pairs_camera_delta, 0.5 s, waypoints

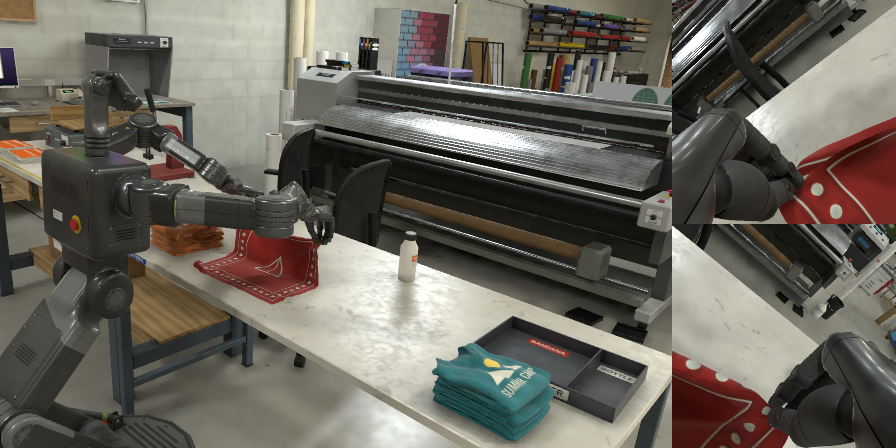R -54 49 1875, 8 89 46, 65 -39 65, 0, tips 14 40 125, 19 52 126, 2 49 126, -13 47 122, -28 49 110. L -306 -34 2075, 8 89 46, -65 39 -65, 0, tips 13 -47 123, 23 -47 125, 2 -48 126, -12 -47 122, -27 -49 109. Base. Camera 778, 6 -95 -31

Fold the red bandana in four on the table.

R: position x=-31 y=+5 z=-34 rotation rx=+2.2 ry=+0.6 rz=-1.8 thumb thumb_x=+5 thumb_y=+30 thumb_z=-14 index index_x=+1 index_y=-16 index_z=-7 middle middle_x=+3 middle_y=-10 middle_z=-5 ring ring_x=+0 ring_y=+1 ring_z=+0 little little_x=+0 little_y=+0 little_z=+0 | L: position x=-35 y=+6 z=-37 rotation rx=+2.5 ry=+0.9 rz=-2.0 grip=+1 thumb thumb_x=+5 thumb_y=-23 thumb_z=-12 index index_x=-4 index_y=+15 index_z=-7 middle middle_x=+3 middle_y=+9 middle_z=-5 little little_x=+0 little_y=+0 little_z=+0 | base forward=+0 left=+0 turn_left=+0.0
